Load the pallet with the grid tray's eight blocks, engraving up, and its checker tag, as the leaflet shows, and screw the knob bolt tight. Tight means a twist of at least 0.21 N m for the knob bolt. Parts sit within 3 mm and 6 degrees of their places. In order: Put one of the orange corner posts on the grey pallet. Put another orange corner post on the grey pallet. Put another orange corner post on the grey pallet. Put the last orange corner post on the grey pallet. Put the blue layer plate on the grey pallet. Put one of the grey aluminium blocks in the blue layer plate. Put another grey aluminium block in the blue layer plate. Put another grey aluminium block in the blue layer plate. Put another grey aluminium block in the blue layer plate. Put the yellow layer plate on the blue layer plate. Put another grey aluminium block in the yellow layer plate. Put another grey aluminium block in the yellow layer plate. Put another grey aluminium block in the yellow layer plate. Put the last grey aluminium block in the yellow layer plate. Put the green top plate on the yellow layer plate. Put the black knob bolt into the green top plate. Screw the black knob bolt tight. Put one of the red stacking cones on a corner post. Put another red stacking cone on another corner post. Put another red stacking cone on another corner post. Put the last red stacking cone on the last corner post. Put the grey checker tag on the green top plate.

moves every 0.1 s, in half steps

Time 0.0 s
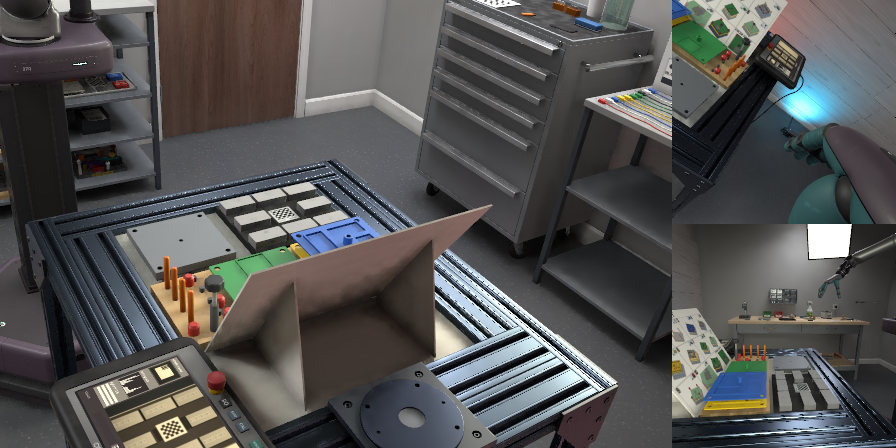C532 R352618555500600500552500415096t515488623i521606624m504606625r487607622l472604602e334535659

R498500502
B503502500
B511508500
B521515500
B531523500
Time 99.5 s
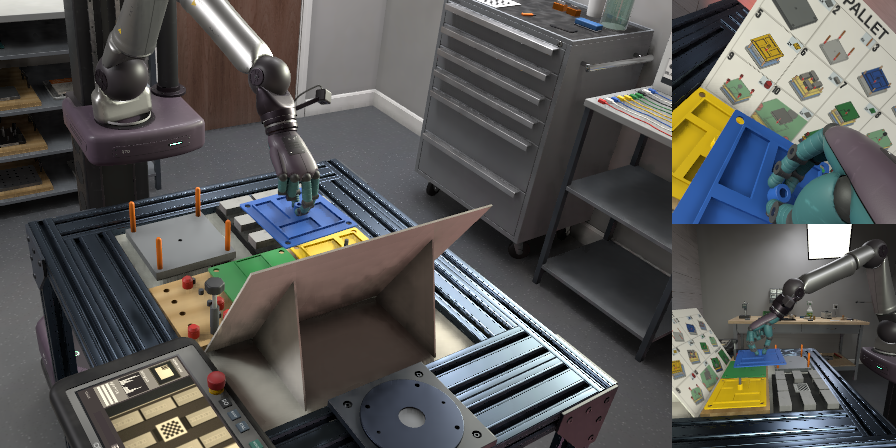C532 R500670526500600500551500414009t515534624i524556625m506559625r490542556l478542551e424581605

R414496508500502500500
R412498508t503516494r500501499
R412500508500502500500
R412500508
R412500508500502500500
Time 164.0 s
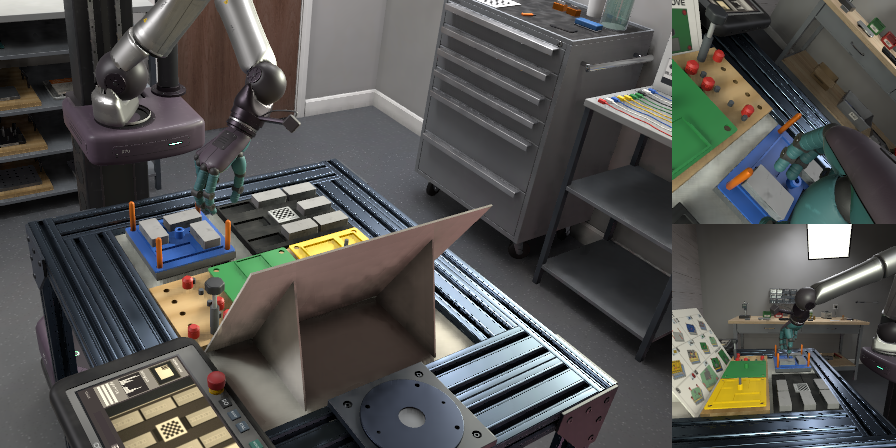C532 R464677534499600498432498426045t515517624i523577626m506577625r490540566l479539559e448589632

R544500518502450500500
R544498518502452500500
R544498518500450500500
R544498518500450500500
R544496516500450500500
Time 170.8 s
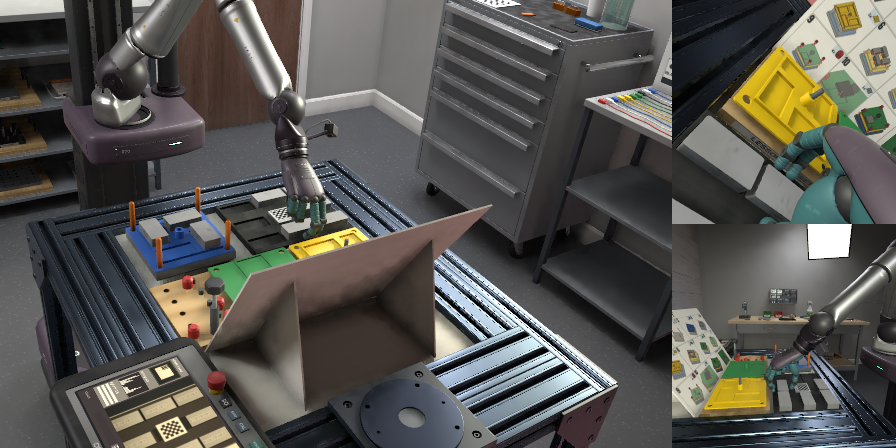C532 R503696550489599494553500415046t515517624i524578625m506577625r490540566l479539559e446588626

R498494500t500496500
Rt500501500i499496500
Rt500503500
Ri500496499
hold
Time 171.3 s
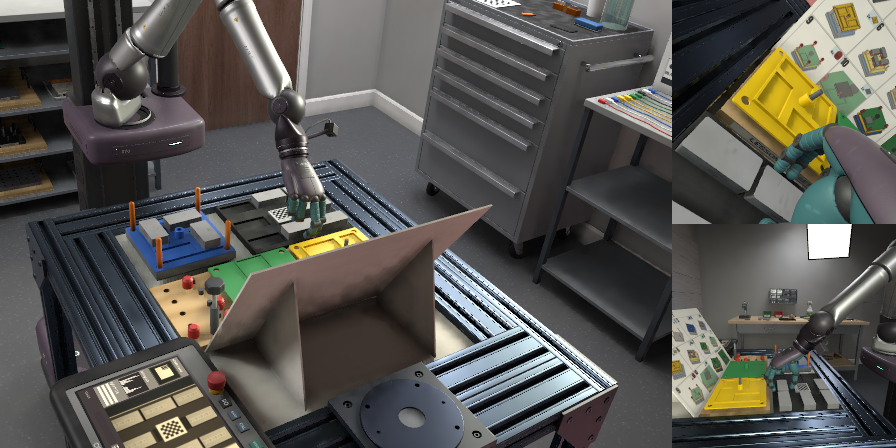C532 R503696550490599493553500415046t515516624i523575626m506577625r490540566l479539559e445588626

Ri501500500
Ri500502500
Ri500503500
hold
Rt500505500i500495500m500495500
Ri500495500
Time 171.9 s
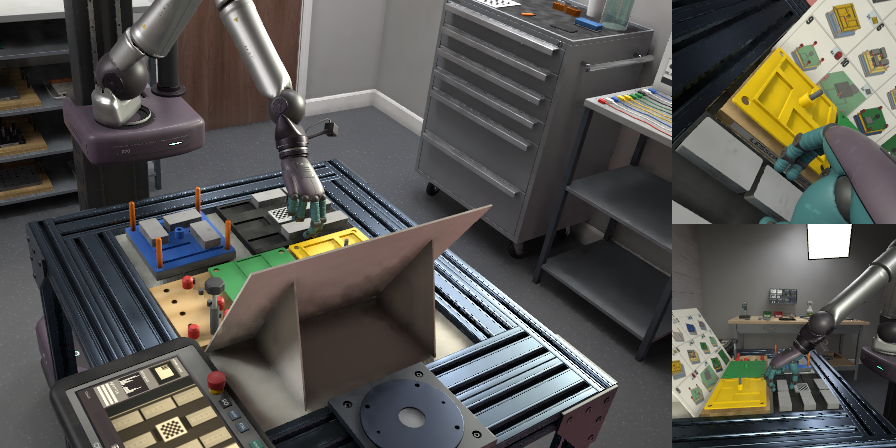C532 R503696550490599493553500415041t515518624i524574625m506575625r490540566l479539559e445588626

Ri500495500m500495500
Rt500504500i500495500m500495500
Ri500495500m500495500
Rt500503500i500495500m500495500
Rt500499500i500499500m500499500
Rt500510498i499495499m500495498r500500499l500500499
Rt501521495i499490497m500491496r500500497l500500497
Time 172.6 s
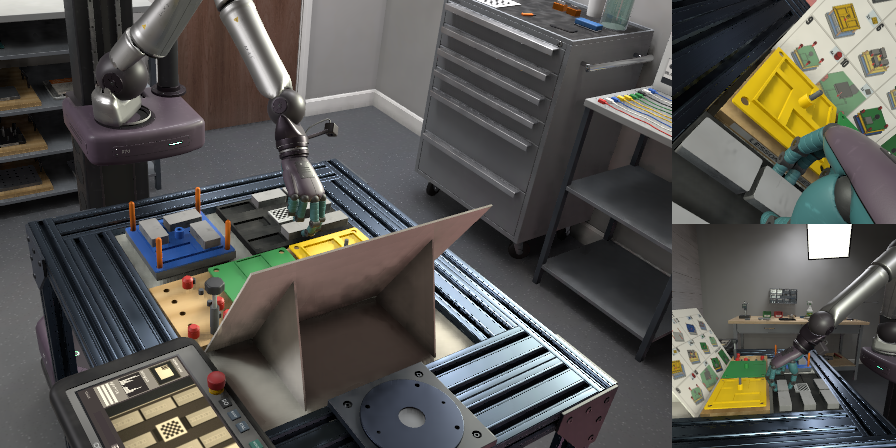C532 R503696550490599493553500415032t515522624i524569626m506569626r490540566l479539559e445588626

Rt502528492i498486496m499487495
Rm499487495r500500497
Rt502527492i498485496m499485495r500500497l501501498
Rt503527491l501501498
Rr500500497l501501498
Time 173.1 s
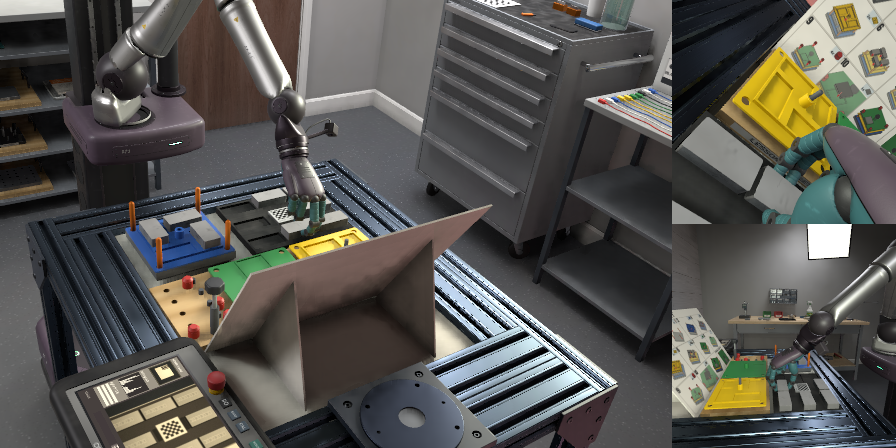C532 R503696550490599493553500415028t515524624i523567625m506568625r490540561l479540555e445588626

R498498502r500500497l500500498
R498496502
R498492502r500501497l500500498
R498488502
R498480500
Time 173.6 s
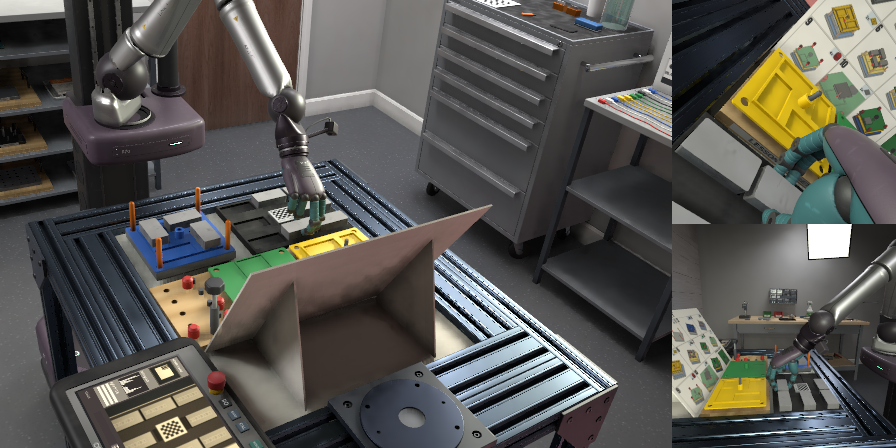C532 R503695550490599493553500415028t515525624i523568626m506568626r490541558l479540552e445588626

R500474500r499501499l500501499
R500468500
R498460500
R496450499t502527491r500501499l500501499
R494442499
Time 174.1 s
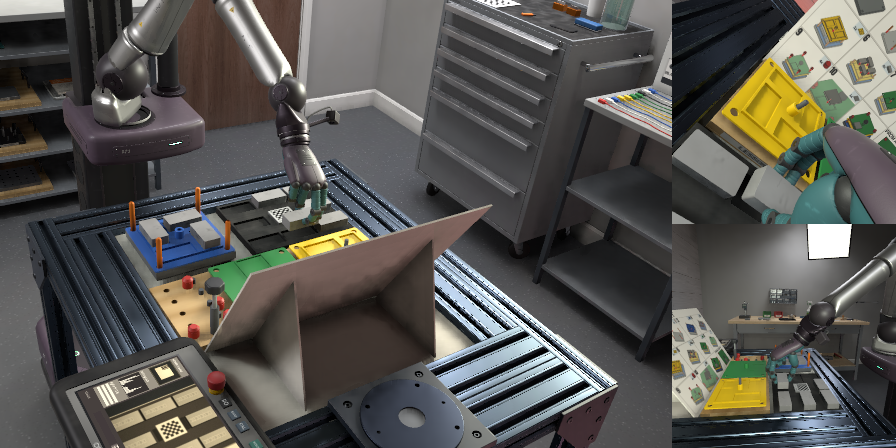C532 R503688550490599493553500415028t516524624i523568626m506568626r490542556l478542551e441585627

R488436496
R481434493
R468438485
R456446480
R443460472500498500500
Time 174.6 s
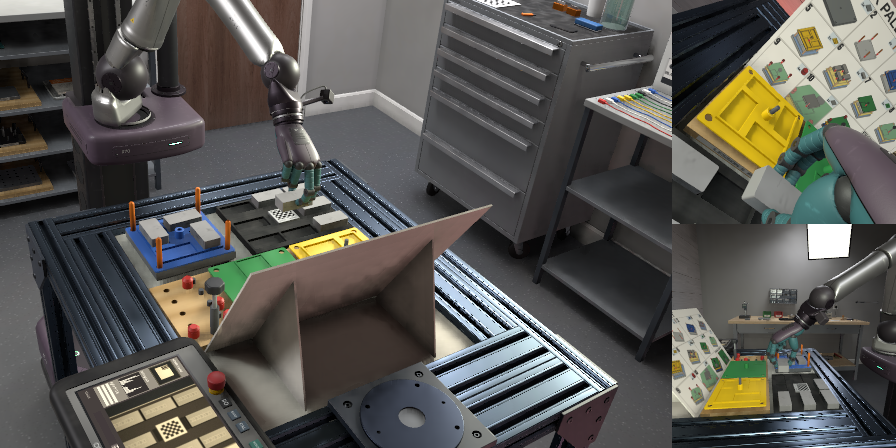C532 R498676547490599493553500415028t516524624i523568626m506568626r490542556l478542551e433580627

R430472468
R421484462
R417492460
R415496458498500500500
R413498457
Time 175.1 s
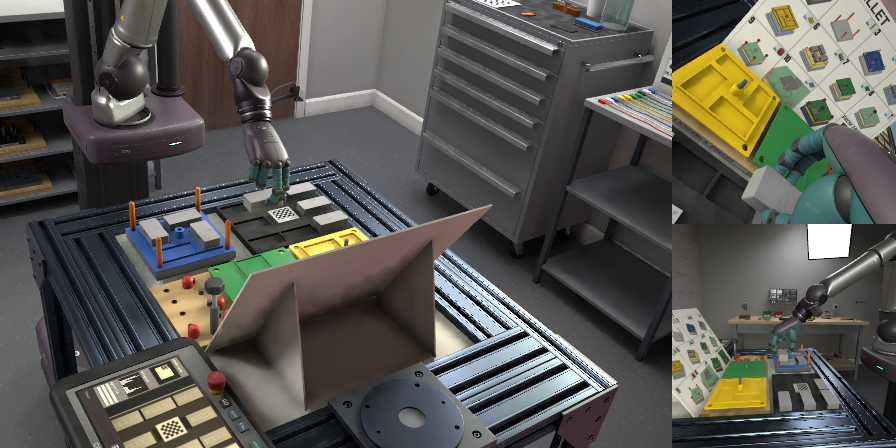C532 R483674539490599493554500416028t516524624i523568626m506567626r490542556l478542551e424576624

R413498457
R413500457
R411500455
R411500455500498500500
R411500455
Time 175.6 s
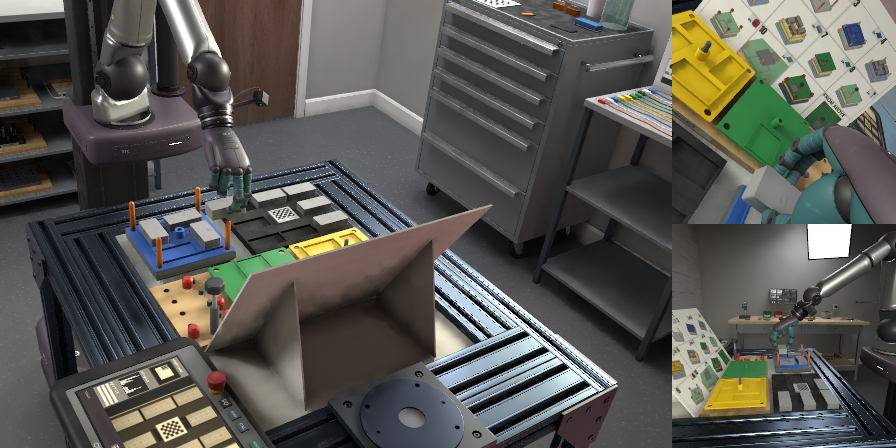C532 R468674531490599493554499416028t516524624i523568626m506567626r490542556l478542551e415574619

R411498455
R415498458
R423500461498500500500
R434510466
R445520472
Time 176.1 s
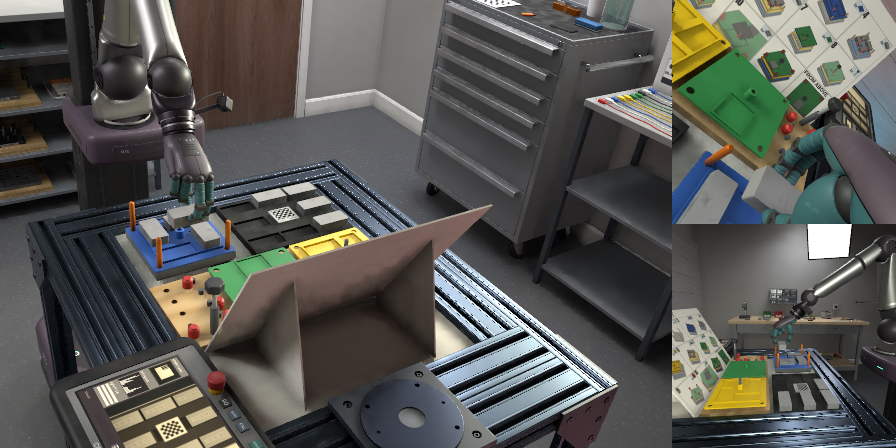C532 R452675523490599492555499416028t516524624i523568626m506567626r490542556l478542551e408574614

R462534480
R475542488
R488548496
R494548499
R496542501
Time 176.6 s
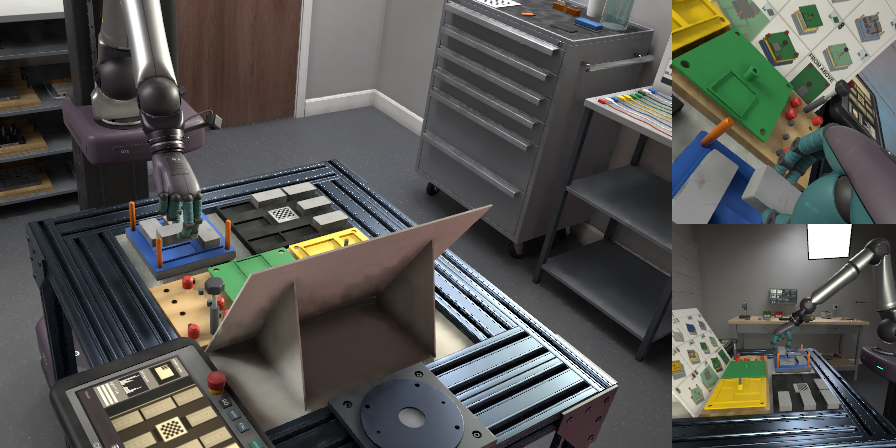C532 R447683520490599492555499416028t516524624i523568626m506567626r490542556l478542551e408575608

R496534501
R498524502t501527491r500501500
R498514502
R500508502
hold
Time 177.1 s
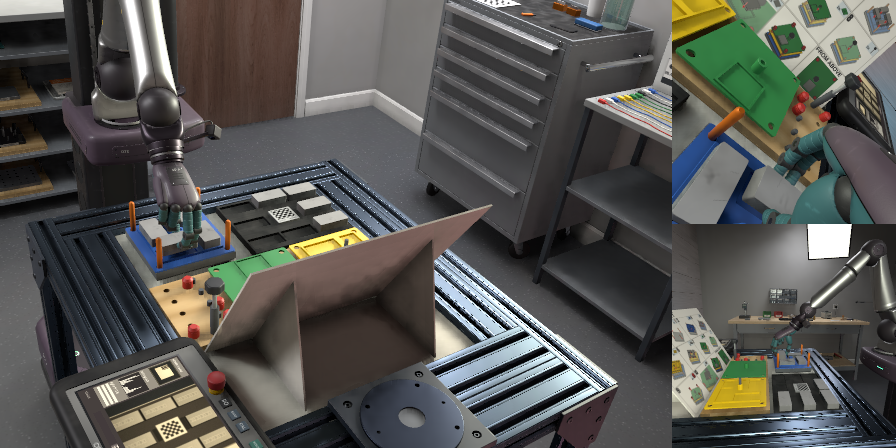C532 R447689520490599492555499416028t515524624i523568626m506568626r490543556l478542551e409577605

hold
R498498500
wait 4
R498498502500498500500
R498500502
R498502502
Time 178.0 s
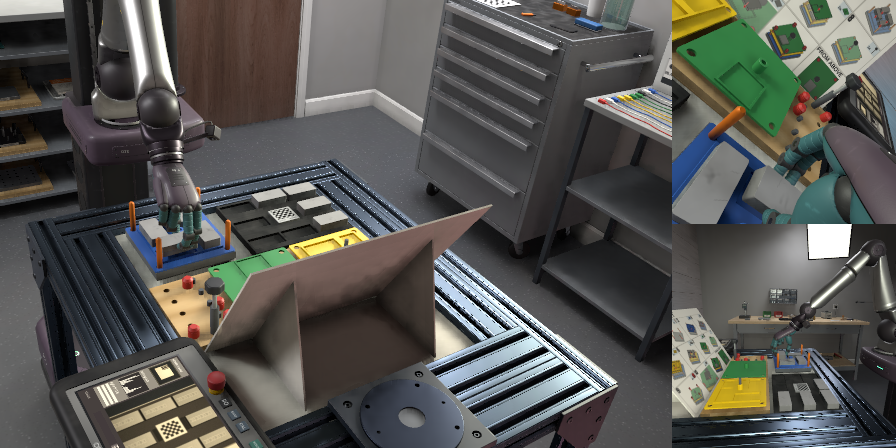C532 R447689520490599492555499417028t515524624i523568626m506568626r490543556l478542551e408577604

R498504502498498500500
R496506501498498502500
R495504503
hold
hold
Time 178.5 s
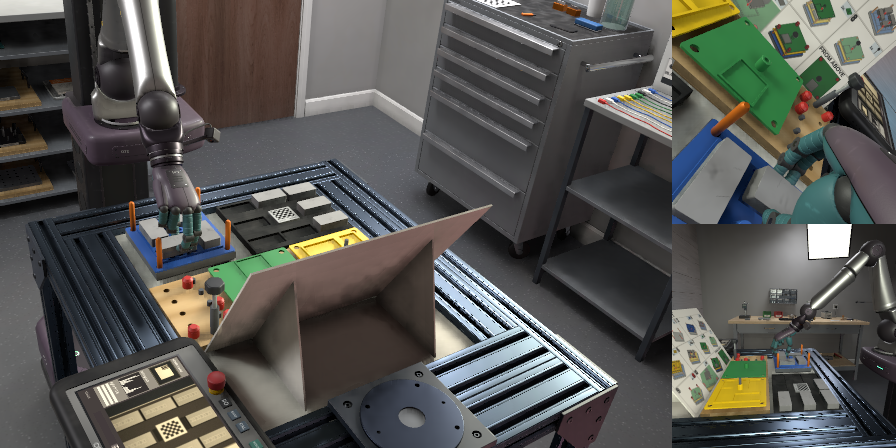C532 R446690520489599491556499417028t515524624i523568626m506568626r490543556l478542551e408577604

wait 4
R498500502
R498502502
R498504502
R500506502
R500506502
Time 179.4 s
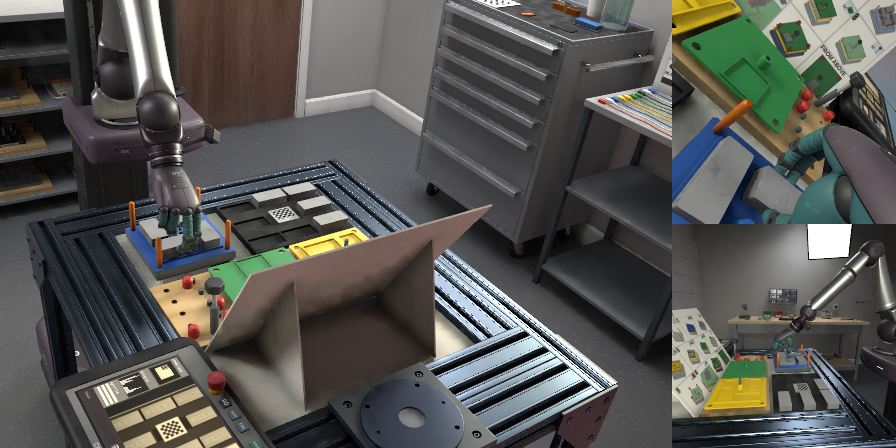C532 R446691521489599491556499417028t515525624i523568626m506568626r490543556l478542551e409577604

R500506502
hold
R498504500
hold
R498502500
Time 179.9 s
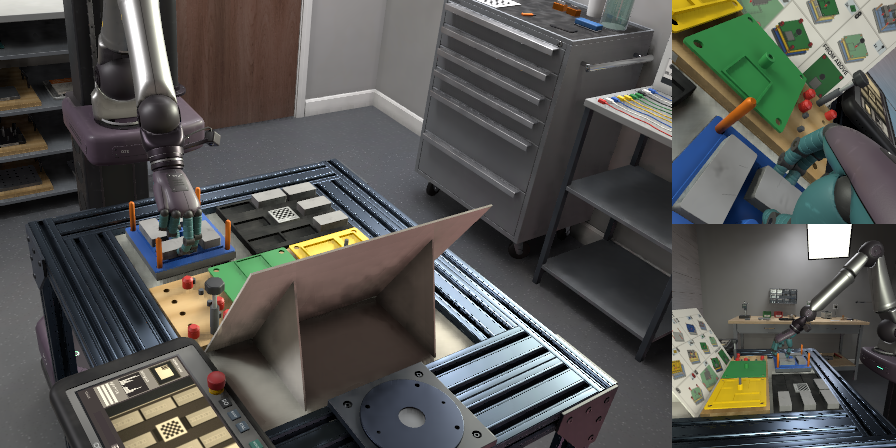C532 R446692521489599491556499417028t515525624i523568626m506568626r490543556l478542551e409578603

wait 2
Rt501514497i499492498m500492497
R498500500t500501500i500499500m500499500
Rt500498500i500502500m500502500
Rt500496500i500505500m500504500
Rt500496500i500506500m500507500r500499502l500499501
Rt500496500r500500504l501497503
Rt500499500m500503500r500499505l500499504
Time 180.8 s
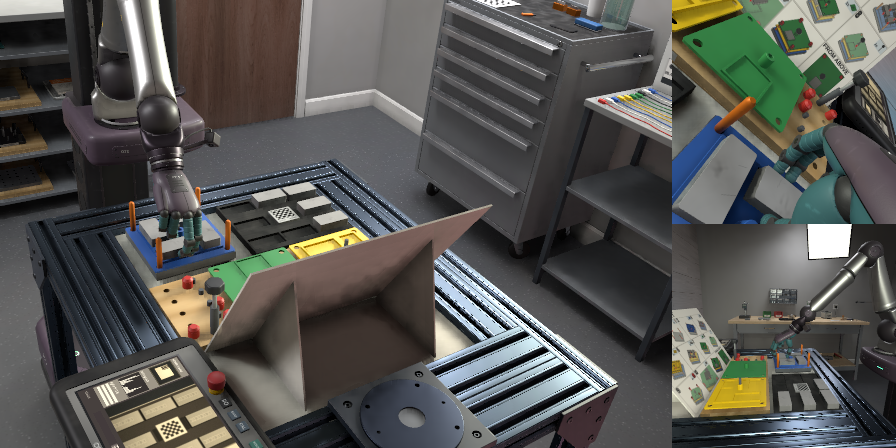C532 R446692520489599491556499417040t515519624i523574626m506574626r490542558l478541552e409578602

Rr500499503l500499503
Rm500499499r500497504l500499506
Rt500501500r500498504
Rr500499505
R498496502i500499500r500500502
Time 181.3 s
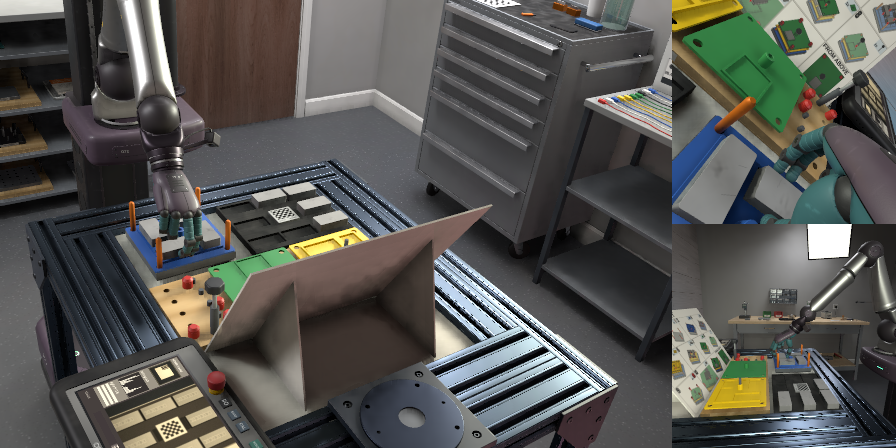C532 R446692520489599491556499417040t515519624i523574626m506574625r490540564l478539559e409578602

Rr500500502
R498492502
R498490502
R500484502
R500478500
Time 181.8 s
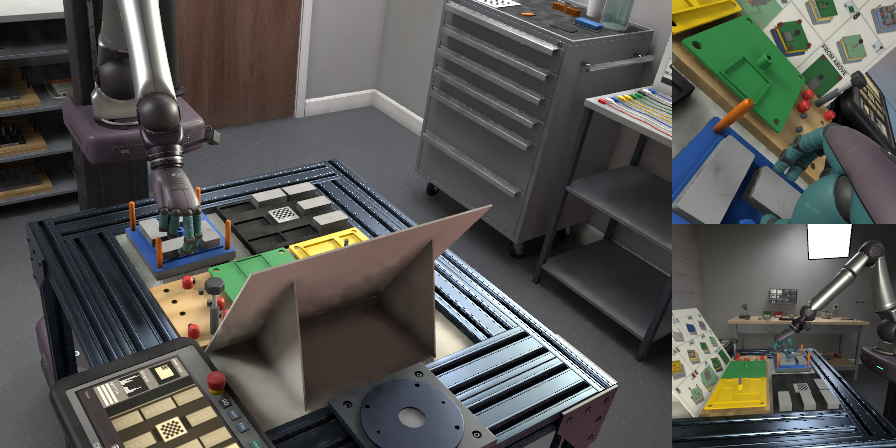C532 R446691520489599491556499417039t515520624i523573626m506574625r490540566l478539559e409577603

R498472500
R498468500
R498460500
R500454502
R506450503
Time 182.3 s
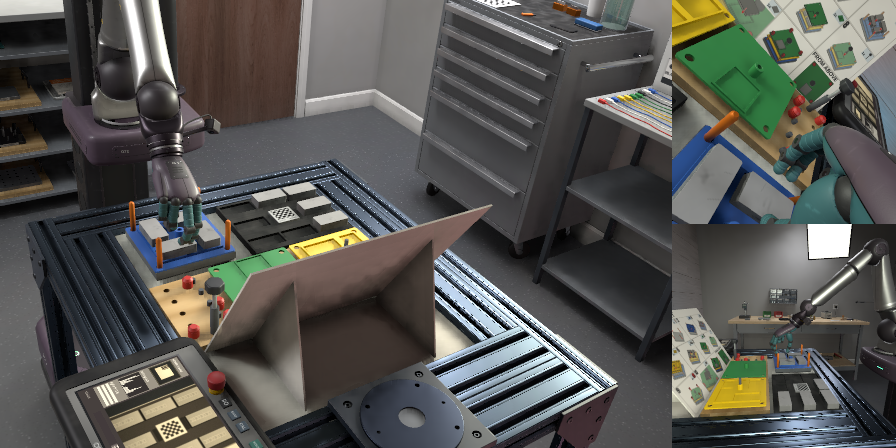C532 R446685520489599491556499417039t515520624i523573626m506574625r490540566l478539559e407576608

R514452502
R534460501502500498500
R554468502
R578480505503500496500
R592486507503502496500
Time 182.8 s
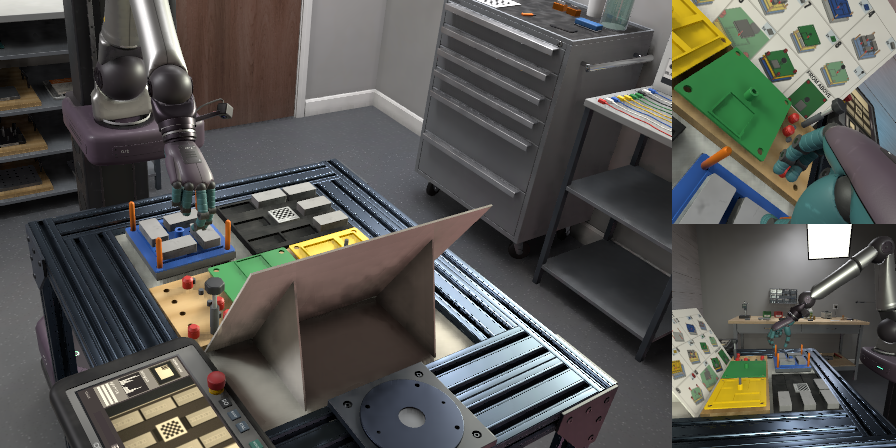C532 R454677520490599492556499417039t515520624i523573626m506574625r490540566l478539559e410575611

R602492508503502494500
R606494509505502495500
R608498507505502495500
R609500503503502494500
R612498506503502494500
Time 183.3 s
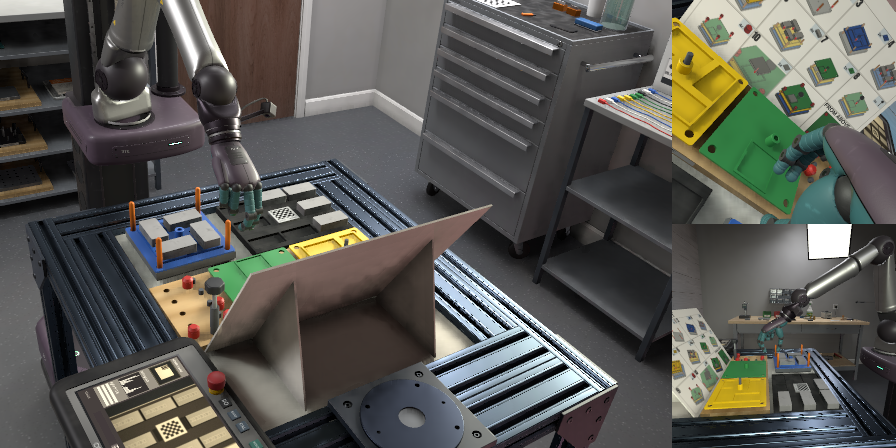C532 R476676522493600495555500416039t515520624i523573626m506574625r490540566l478539559e421579610

R612496508503504494500
R612494508503504494500
R610492506503504494500
R611492504503502494500
R611492504503502494500
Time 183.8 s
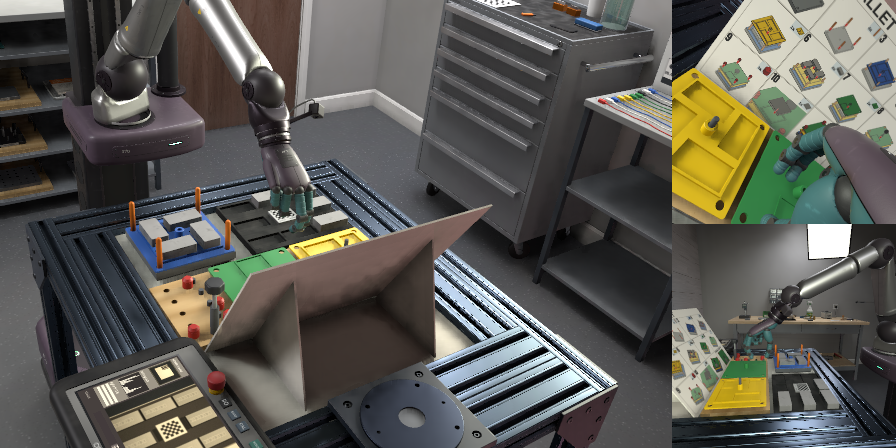C532 R497675523496600497553500415039t515520624i523573626m506574625r490540566l478539559e434585609

R605496503503502494500
R594500505503502494500
R582506506
R570512506503500496500
R554516506
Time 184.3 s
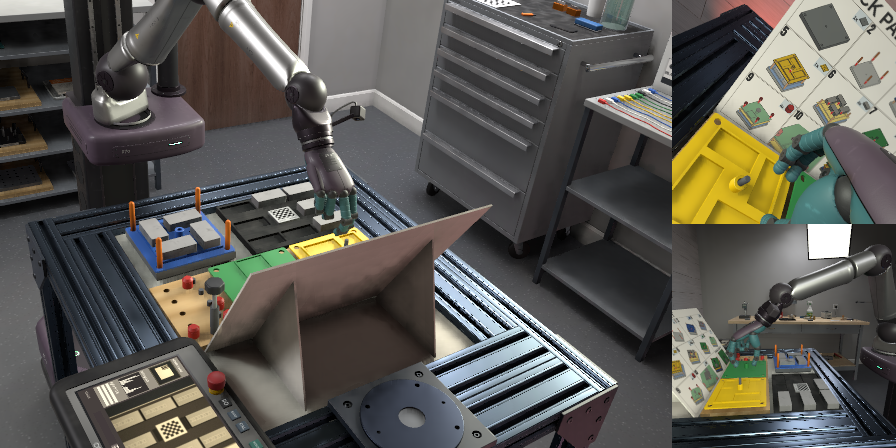C532 R518676523499600499552500415039t515520624i523573626m506574625r490540566l478539559e445593606

R540518504
R526514504
R516510502
R508504501
hold
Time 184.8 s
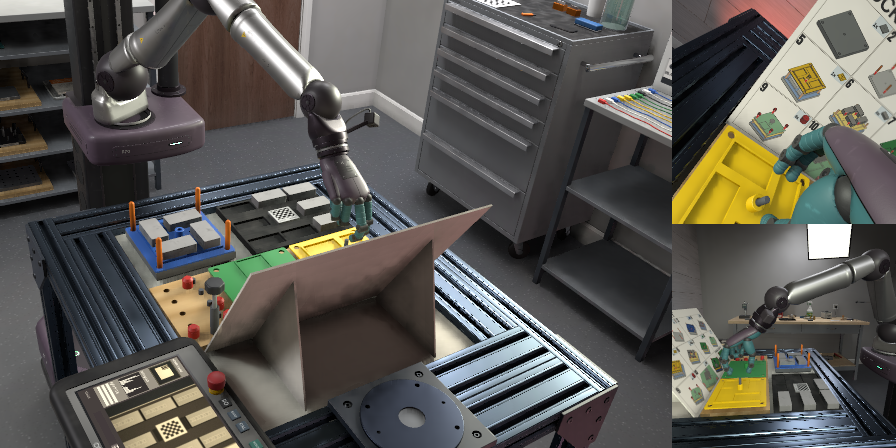C532 R524679524500600500552500415039t515520624i523573626m506574625r490540566l478539559e449597605

hold
hold
R496502501i500499500
R496506501t501508499i500495499m500497499r500500499
R495512503t500503500i500498500m500497500r500501500
R495516503t501510498i500494499m500495499r500500499l501500499
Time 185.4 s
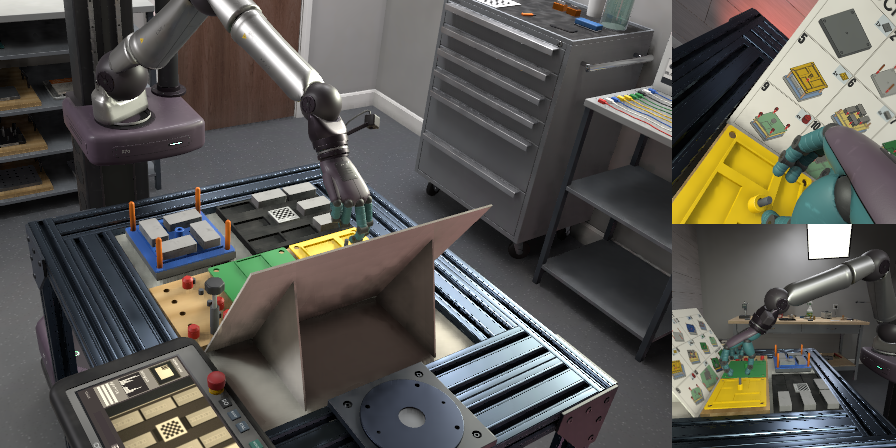C532 R524680524500600500552500415034t515523624i523571625m506573625r490540566l478539559e449597605

R495520503t500499500i500501500m500499501r500500501l501500500
R495524503r500499500
R496528501t499496501r500500501l500500501
R496530501
R496530501
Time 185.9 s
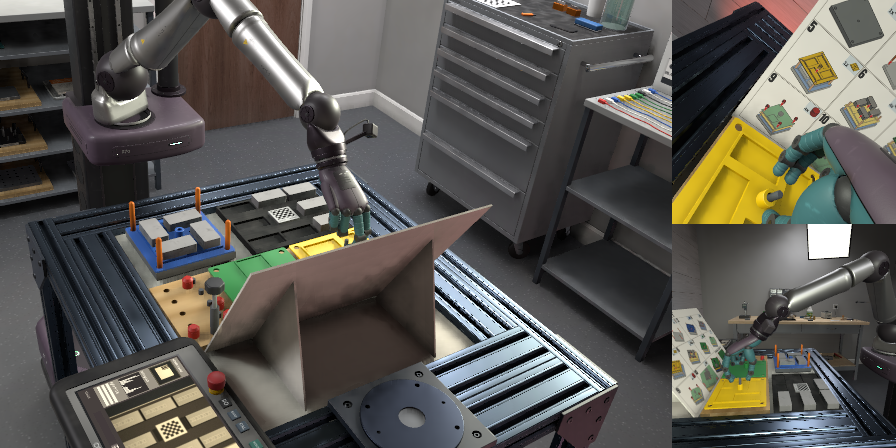C532 R524685524500600500552500415033t515523624i523571625m506571625r490540566l479539559e450598605

R498528502
R498526502r500500499
R496522499
R496516499
R496510499
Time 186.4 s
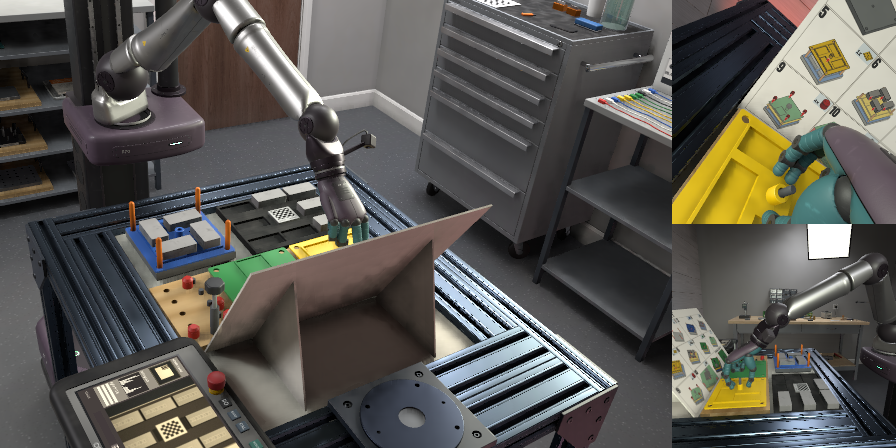C532 R524690524500600500552500415033t515523624i523571625m506571625r490540566l479539560e452600604

hold
hold
hold
Rt500505500i500496500m500495500
R498498502
R498496502i500496500m500495500
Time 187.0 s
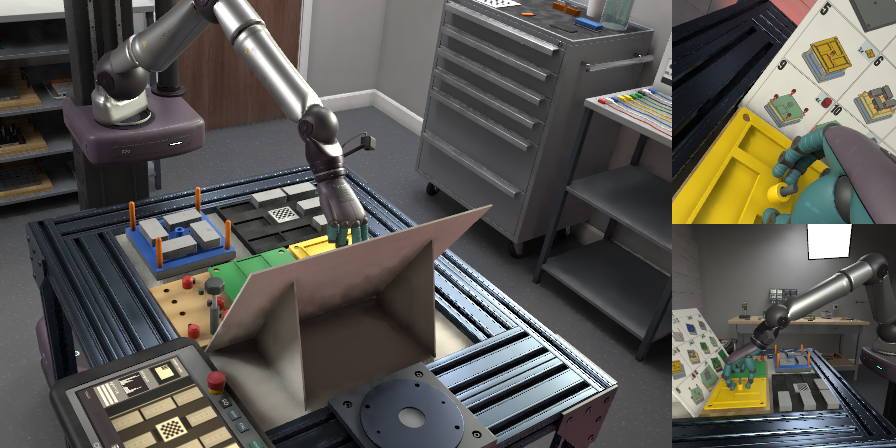C532 R524691524500600500552500415027t515526624i523568625m506568625r490540566l479539560e452601604

Rt500504500i500496500m500495500
Rt500504500i500496500m500495500
R498496500i500496500m500495500
Rt500504500i500496500m500495500
Rt500504500i500496500m500495500
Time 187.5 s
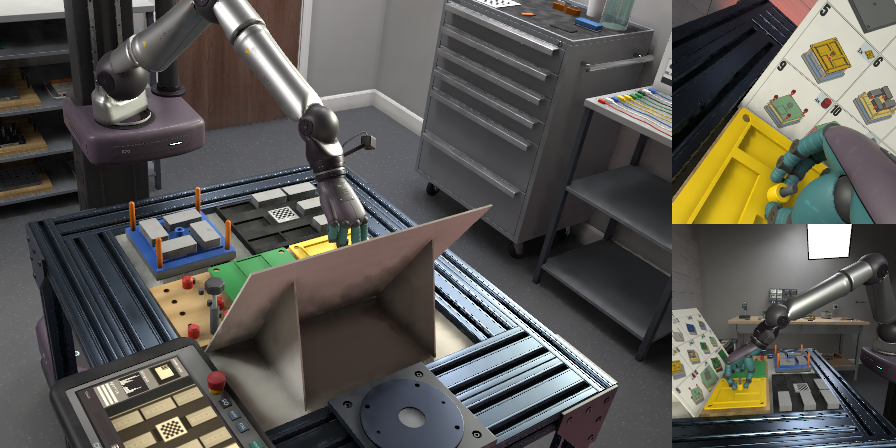C532 R524691524500600500552500415016t515531624i523563625m506561626r490540566l479539560e452600604

Rt500504500i500496500m500500499
Rt500499500i500495500m500501499
Ri500495500
Rt500504499i500499499m500498499
Rt501511497i499497498m500495498r500500498l500501498
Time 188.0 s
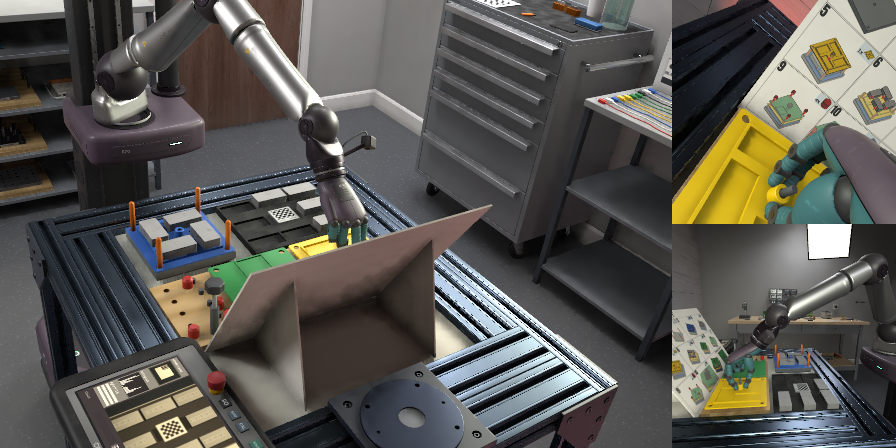C532 R524691524500600500552500415013t515531625i524558626m506561625r490540566l479539560e452600604

Rt501512497i499497498m500494498r500500497l501500497
Rt500509498m500495499
Rt500510497i499495498m500495498r500500497l501500497
Rt500511497m500494498r500500497
Rt501512496l500500498
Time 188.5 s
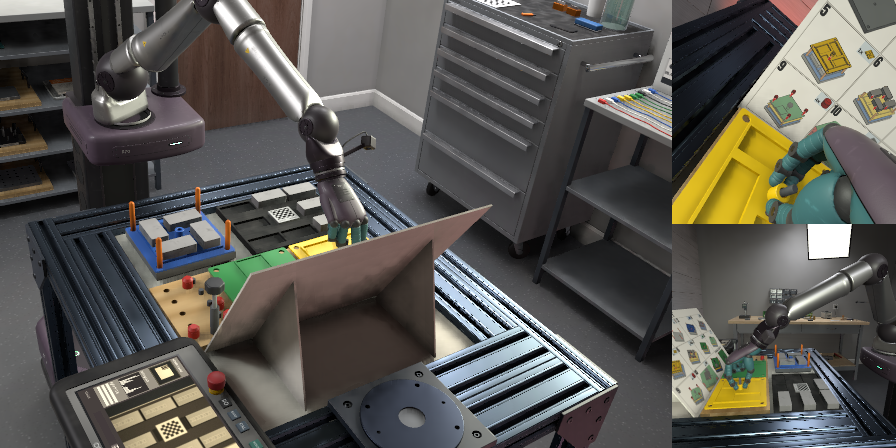C532 R524691524500600500552500415010t515534624i523558625m506560625r490540562l479539556e452600604

Rr500500497l500500498
Rm499493497l500500498
Rt500512496i499495499r500501497l500501498
Rt500513496l500501498
Ri499494498
Rr499501499l500501499
hold
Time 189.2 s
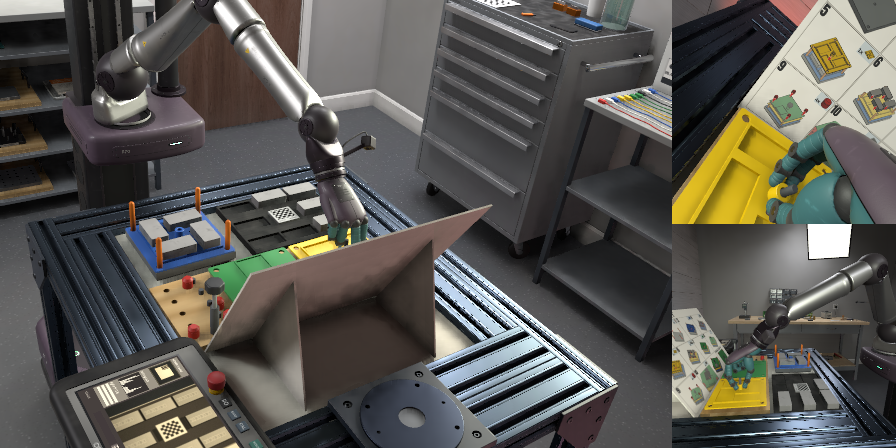C532 R524691524500600500552500415010t515534624i523558625m506560625r490541557l479540552e452600604

R496496501
R495492503m500492497r500501499l500501499
R495490503t501514496
R498486502r500501499
R496484501r500501499
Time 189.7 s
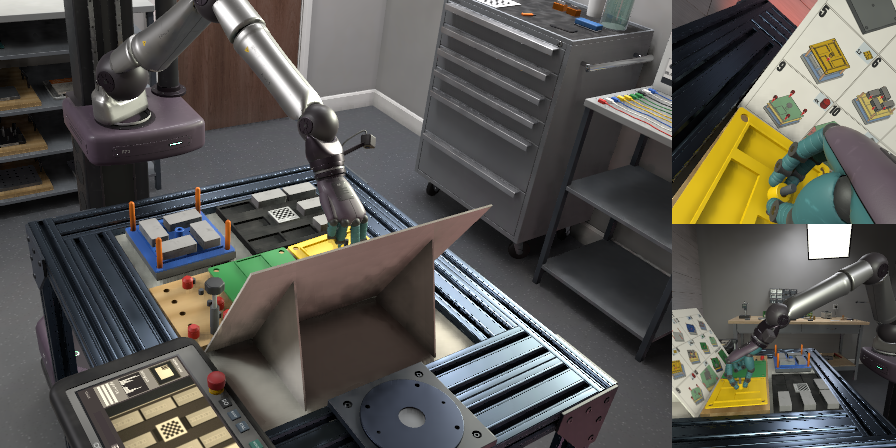C532 R524690525500600500552500415009t515535624i523558625m506560625r490542556l478542551e451600604

R498480500
R498478500
R498476500
R498474500t501515495i499493498m500490496e501496508
R496474501
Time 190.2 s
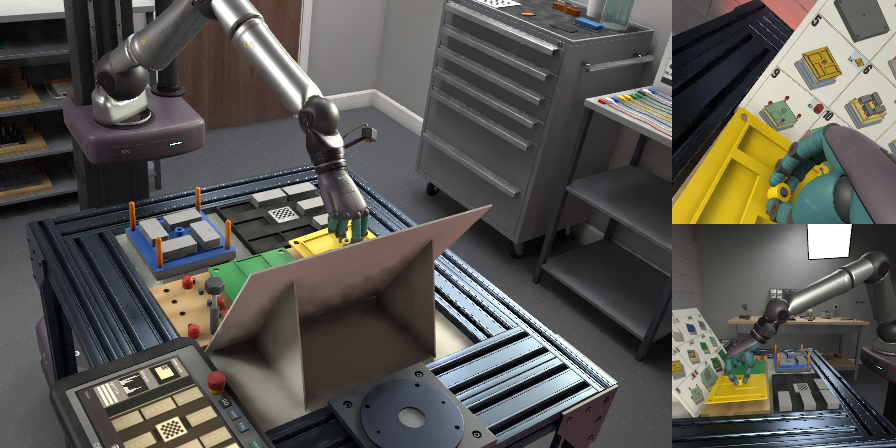C532 R524687525500600500552500415009t515535624i523558625m506560625r490543556l478542551e450599605

R496472501m500490495
R496472501
R496470499
R496470499
R498470500
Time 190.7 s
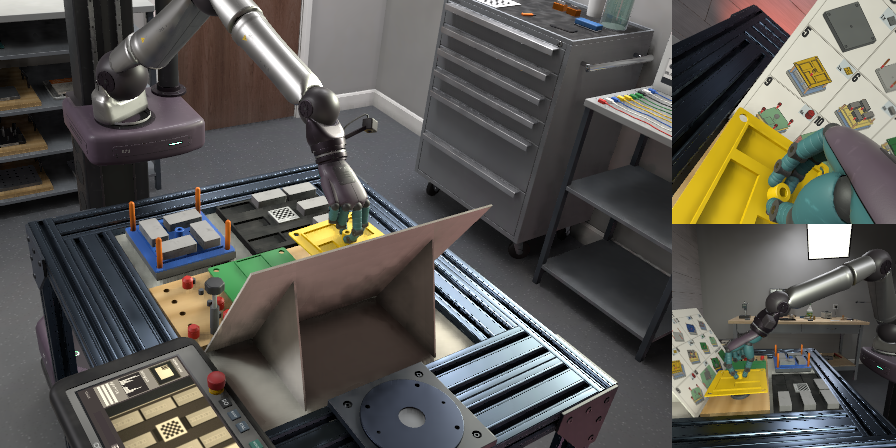C532 R524681524500600500552500415009t515535624i524557625m506560625r490543556l478542551e450597606

R498468500
R498466500
R498464500
R496466499
R498472502
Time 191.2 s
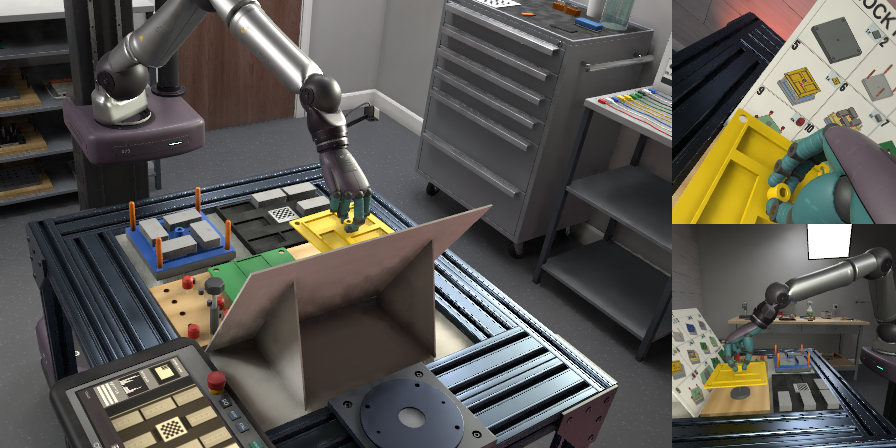C532 R524675524500600500552500415009t515535624i524557625m506560625r490543556l478542551e448595607

R498480502
hold
hold
hold
hold
R493496503
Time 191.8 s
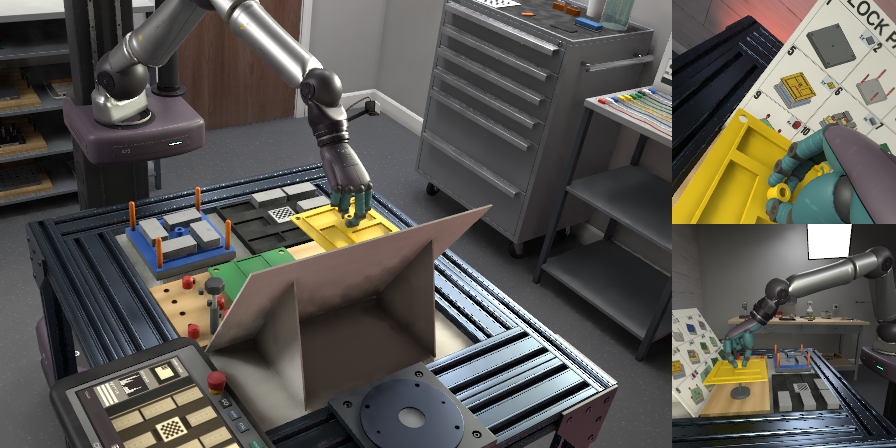C532 R524673524500600500552500415009t515535624i524557625m506560625r490543556l478542551e448595607

R490496503
R481494503
R473494504
R461494505
R451492505
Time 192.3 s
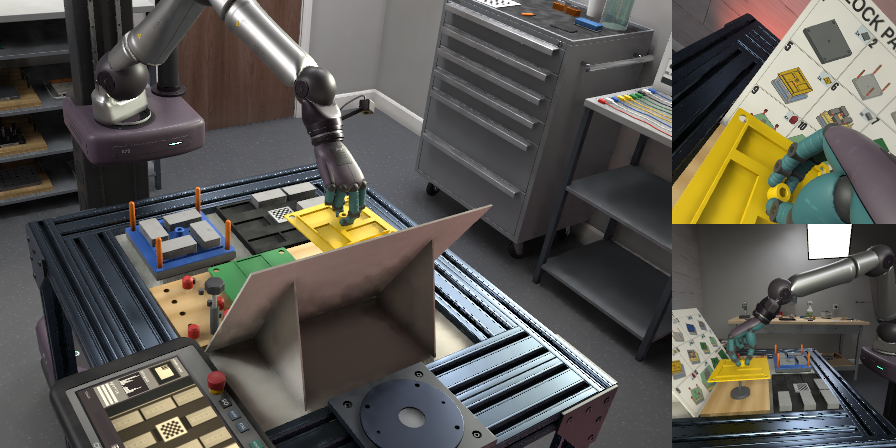C532 R520673525500600500552500415009t515535624i524557625m506560625r490543556l478542551e445593608

R441494506500502500500
R432494507
R422498507
R414498506500502500500
R410498507t500516494i499495498
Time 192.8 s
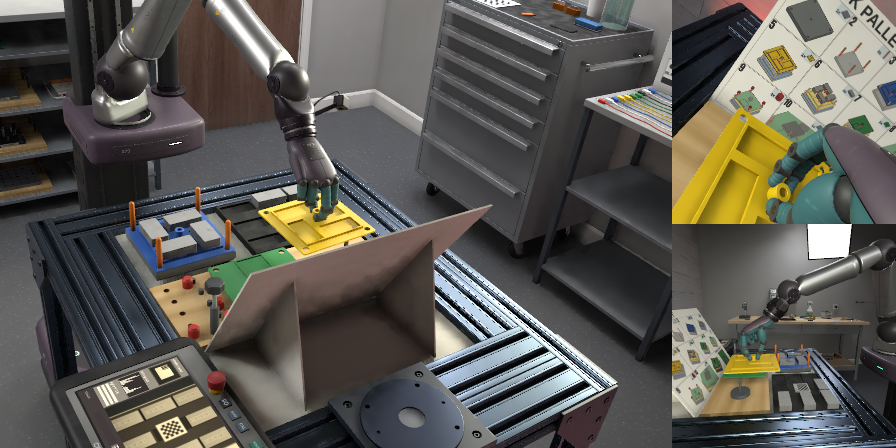C532 R507672526500600500551500414009t515535624i524557625m506560625r490543556l478542551e437586611

R409500511
R408498511500502500500
R407496513
R409494511500502502500
R409494511
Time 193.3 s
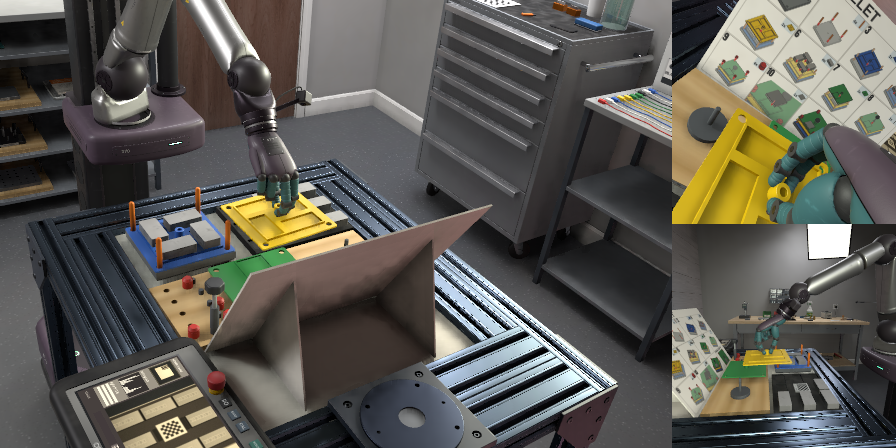C532 R489672528500600500550500414009t515535624i524558625m506560625r490543556l478542551e426579614

R411494512500502502500
R410494509
R408496509500502500500
R406500507
R408500507500502500500
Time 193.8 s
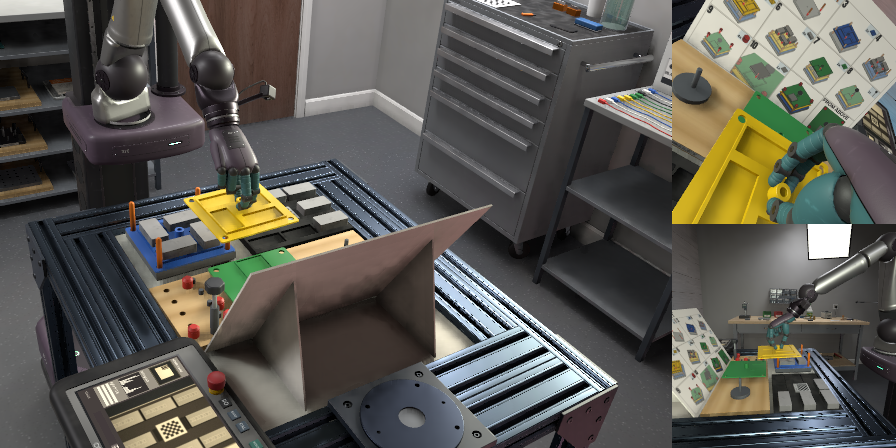C532 R471672530499600499549500413009t515535624i524557625m506560625r490543556l478542551e415575617

R410498507
R418496509
R424496507
R434498507
R443502506
